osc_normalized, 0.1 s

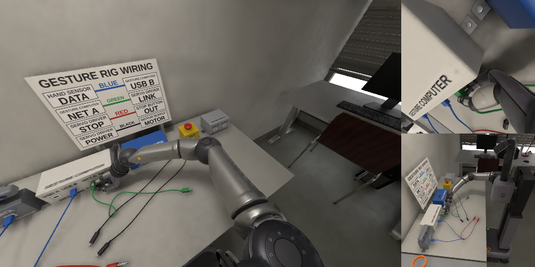R 542 192 43, 13 99 -10, -2 -10 -99, 9, tips 12 29 104, 20 51 105, 5 50 105, -8 36 47. Base. Camera 122 -43 558, 62 -37 -69, -51 -86 0

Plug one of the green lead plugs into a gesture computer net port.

[0.006, 0.001, 0.000, -0.038, -0.002, -0.005, 1.00, 0.000, 0.000, 0.000, 0.000, 0.000, 0.000, 0.000, 0.000, 0.000, 0.000, 0.000, 0.000, 0.000, 0.000, 0.000]
